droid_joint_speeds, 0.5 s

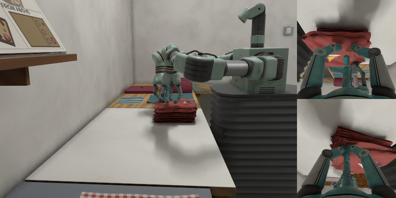R joints 85 30 -76 99 131 -109 -60, 492 -76 87, -6 25 -97, -95 27 13, 0, tips 0 -8 148, 7 1 148, -7 5 149. L joints 92 33 -80 111 130 -102 -40, 450 67 117, 0 -26 -96, 86 49 -14, 28, tips 0 22 146, 19 -11 146, -19 -11 146. Torso joints 237. Base. Camera 494 1299 368, 5 -98 -20, -100 -5 -2

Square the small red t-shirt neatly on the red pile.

[0.01, 0.03, 0.00, 0.01, 0.02, -0.01, -0.01, 0.76, 0.000, 0.000, 0.000, 0.000, 0.000, 0.000, 0.000, 0.000, 0.000, 0.00, 0.00, 0.00, 0.00, 0.00, 0.00, 0.00, 0.80, 0.000, 0.000, 0.000, 0.000, 0.000, 0.000, 0.000, 0.000, 0.000, 0.000, 0.000, 0.000, 0.000]
